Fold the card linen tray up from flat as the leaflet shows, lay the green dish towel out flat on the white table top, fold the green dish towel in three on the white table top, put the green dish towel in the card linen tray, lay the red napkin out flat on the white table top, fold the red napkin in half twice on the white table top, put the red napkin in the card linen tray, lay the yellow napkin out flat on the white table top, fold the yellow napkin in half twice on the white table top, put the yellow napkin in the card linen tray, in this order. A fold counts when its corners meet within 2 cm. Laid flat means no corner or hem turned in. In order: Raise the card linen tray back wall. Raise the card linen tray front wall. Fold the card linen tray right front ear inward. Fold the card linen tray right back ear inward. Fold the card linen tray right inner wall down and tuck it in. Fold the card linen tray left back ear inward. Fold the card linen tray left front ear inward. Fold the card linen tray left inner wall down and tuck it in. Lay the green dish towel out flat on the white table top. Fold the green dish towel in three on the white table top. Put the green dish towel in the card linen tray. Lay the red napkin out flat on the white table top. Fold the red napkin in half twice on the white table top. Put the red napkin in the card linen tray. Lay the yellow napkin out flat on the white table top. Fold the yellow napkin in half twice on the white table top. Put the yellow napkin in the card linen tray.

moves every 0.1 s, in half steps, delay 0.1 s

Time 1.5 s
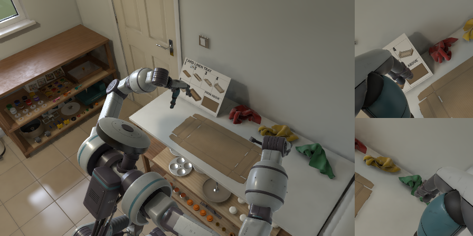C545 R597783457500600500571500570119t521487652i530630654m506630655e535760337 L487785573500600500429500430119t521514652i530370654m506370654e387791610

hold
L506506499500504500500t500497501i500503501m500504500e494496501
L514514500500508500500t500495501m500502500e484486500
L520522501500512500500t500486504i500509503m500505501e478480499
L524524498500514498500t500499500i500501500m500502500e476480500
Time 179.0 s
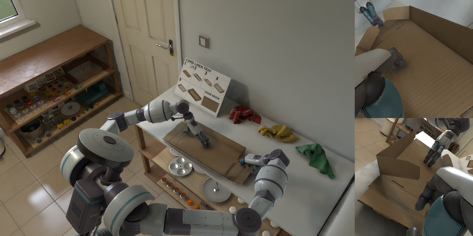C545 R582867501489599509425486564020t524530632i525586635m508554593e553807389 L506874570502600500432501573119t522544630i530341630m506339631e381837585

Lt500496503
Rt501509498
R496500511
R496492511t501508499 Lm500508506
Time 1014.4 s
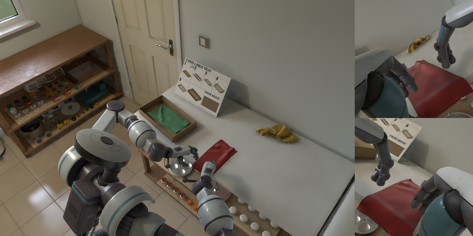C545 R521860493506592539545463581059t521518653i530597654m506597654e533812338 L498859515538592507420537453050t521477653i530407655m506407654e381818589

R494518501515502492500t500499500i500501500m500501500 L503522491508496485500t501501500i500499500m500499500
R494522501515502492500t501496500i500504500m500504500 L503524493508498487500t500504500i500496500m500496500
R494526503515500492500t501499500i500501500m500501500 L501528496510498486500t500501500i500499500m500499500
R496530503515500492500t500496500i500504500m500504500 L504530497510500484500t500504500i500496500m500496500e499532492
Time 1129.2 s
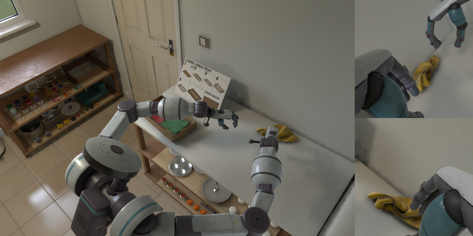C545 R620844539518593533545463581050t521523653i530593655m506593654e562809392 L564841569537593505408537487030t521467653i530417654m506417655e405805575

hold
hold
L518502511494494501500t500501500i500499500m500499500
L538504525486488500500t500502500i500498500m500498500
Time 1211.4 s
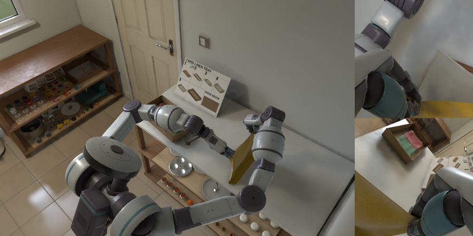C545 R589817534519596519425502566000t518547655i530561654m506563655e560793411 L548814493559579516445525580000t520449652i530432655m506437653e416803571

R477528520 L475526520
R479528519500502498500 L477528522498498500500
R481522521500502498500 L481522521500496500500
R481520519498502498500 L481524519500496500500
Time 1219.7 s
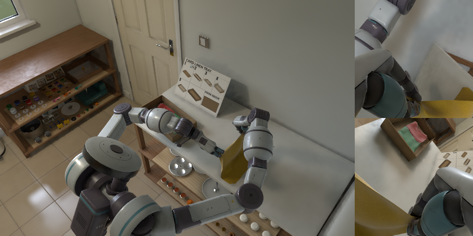C545 R578829544524596516427506569000t518547655i530561654m506563655e559798415 L537826503560579517442528577000t520449652i530432655m506437653e398812576

hold
hold
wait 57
R495506505 L493506505500498500500
R490512512498502498500 L488512512
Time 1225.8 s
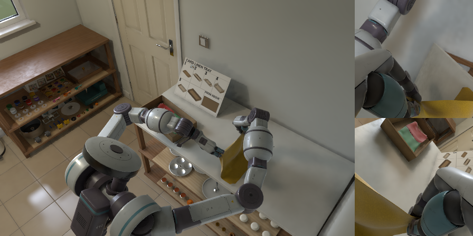C545 R578829544524596516427506569000t518547655i530561654m506563655e559798415 L537826503560579517442528577000t520449652i530432655m506437653e398812576

R486518516 L484518515500498500500
R484518517 L484518517498498500500
R484520515 L482522517
R482520515500498498500 L482522517500498500500
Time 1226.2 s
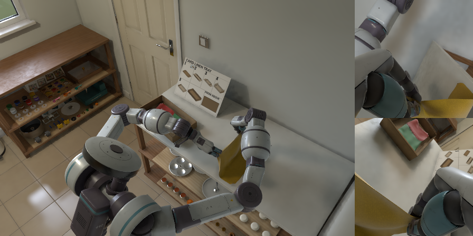C545 R575833547524596515428508569000t518547655i530561654m506563655e558799417 L533830507559579517441528575000t520449652i530432655m506437653e394814577

R480522517498498498500 L482524515500496500500
R479524519498500498500 L480524515
R479524519e498502512 L479526519500496498500
R479526519500500498500 L479528521e464514503
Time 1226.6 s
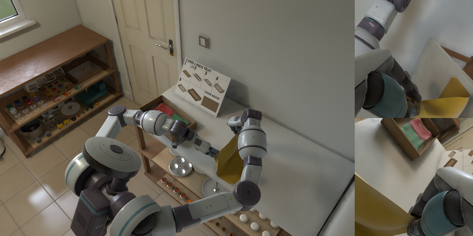C545 R571837550525596514428509569000t518547655i530561654m506563655e557801420 L530835510559579518439528574000t520449652i530432655m506437653e388817577

R479528519498500498500 L477530522498496500500e462510504
R477528522498500498500 L477528522498496500500
R477532522498500498500 L473536522498496500500
R475528524500500498500 L473534524500496498500
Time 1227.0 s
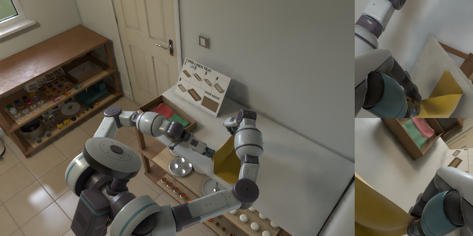C545 R567843554527596512428511569000t518547655i530561654m506563655e556802424 L525841514559578519437529572000t520449652i530432655m506437653e380820578

R473528524500500498500 L473532524500496498500
R474530526497500496500 L473534522498496500500
R476532526 L475534524498496500500
R474532526 L477536524500496500500
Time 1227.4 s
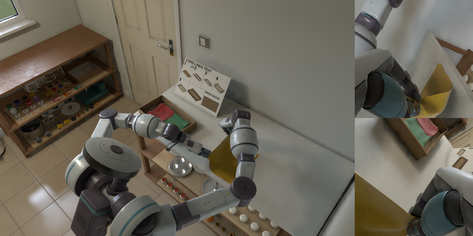C545 R562849560528595511428513569000t518547655i530561654m506563655e555804428 L519848519559578520436530570000t520449652i530432655m506437653e371823578

R475530522500500498500 L477534524500496498500
R477528520497500496500 L477532520
R477526520e491502522 L477530520498496498500
R479526521498500498500 L477530520
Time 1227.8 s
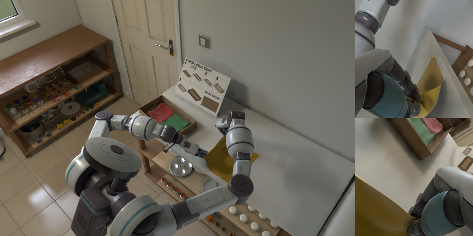C545 R557856564530595509429516568000t518547655i530561654m506563655e552807433 L515854524559578521434531569000t520449652i530432655m506437653e364826577

R483524519 L477528522
R482522517500500498500 L479524519500498500500
R482520517499498496500 L482522517
R482518517497498496500 L482518517498498498500
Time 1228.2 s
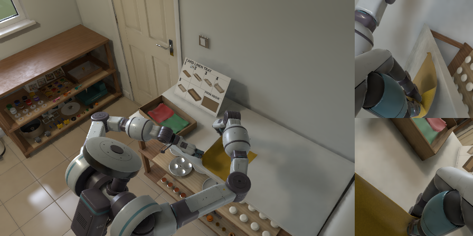C545 R553860568531595509429517568000t518547655i530561654m506563655e550808437 L510860528559577522433532567000t520449652i530432655m506437653e357828576

R482518517 L482516517498498498500e475496498
R482516515498500498500 L484518517e475496498
R486516514497502496500 L486516514500498500500e479498497
R488512512 L488514512e481498497
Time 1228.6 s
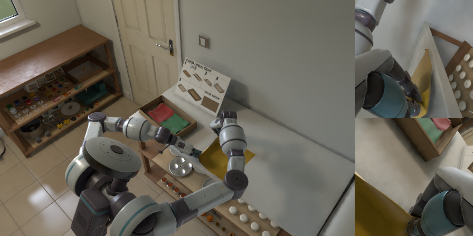C545 R549864571533594507429520567000t518547655i530561654m506563655e548809441 L507864532560577522433534566000t520449652i530432655m506437653e351827575

R491510507 L491510509500498500500e486500498
L497504505e494500499
hold
L500500500
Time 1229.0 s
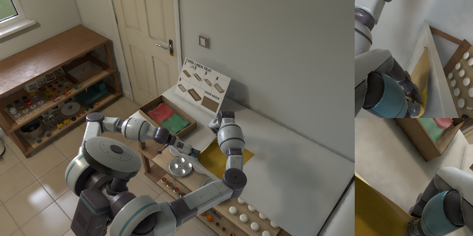C545 R548865573534594506430521568000t518547655i530561654m506563655e547809443 L505865533560577522432534565000t520449652i530432655m506437653e349827575

hold
hold
hold
hold
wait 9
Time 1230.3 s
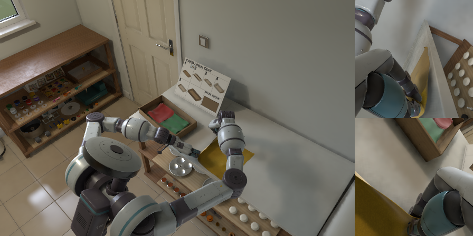C545 R548865573533594506429520568000t518547655i530561654m506563655e547809443 L505865533560577522432534565000t520449652i530432655m506437653e349827575

hold
hold
hold
hold
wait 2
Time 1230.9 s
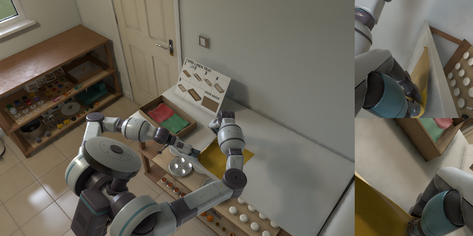C545 R548865573533594506429520568000t518547655i530561654m506563655e547809443 L505865533560577522432534565000t520449652i530432655m506437653e349827575

hold
hold
hold
hold
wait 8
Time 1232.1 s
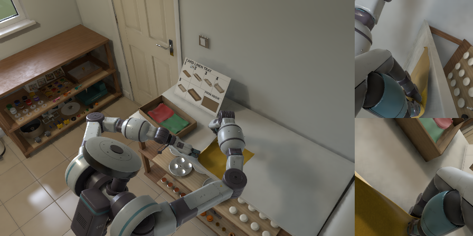C545 R548865573533594506429520568000t518547655i530561654m506563655e547809443 L505865533560577522432534565000t520449652i530432655m506437653e349827575

hold
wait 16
R498500502i500495498 L498500502t502493498
R495502505t504513496i500498499m500497498 L495500505t502496499i500504498m500499500
R493502505t503505498i500506501m500502499 L493502505t501504501i500499500m500494501
